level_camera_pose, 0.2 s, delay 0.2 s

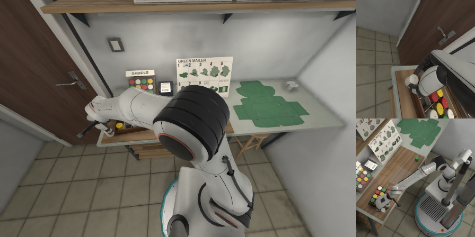R -416 604 359, 0 100 1, -83 -1 56, 19, tips 22 38 176, 22 94 177, 10 63 90, -14 58 81, -31 59 73. Camera 697, 0 81 59, 100 0 0
R396651340500600501417499556019t500500500i500500500m500500500r500500500l500500500

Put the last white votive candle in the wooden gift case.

R401641355500600500417500556005t501512497i502488497m500502498r500502498l500501499
